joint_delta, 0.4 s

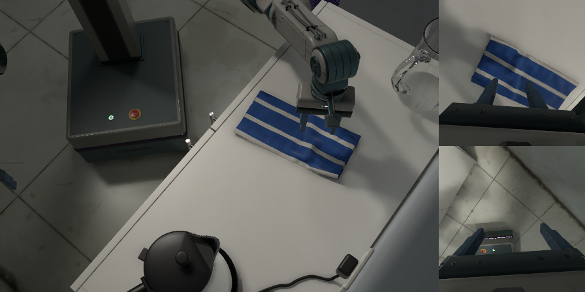R joints 24 0 88 0 -112 0, 600 -239 699, 0 0 -100, 0 -100 0, 110. L joints 41 42 71 40 -109 -25, 634 591 869, 13 -8 -99, -23 -97 5, 53. Torso joints 660. Camera 1101 413 1839, -42 -4 -91, 10 99 -9

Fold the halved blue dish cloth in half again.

R499500502501499500500 L669451208336544140500
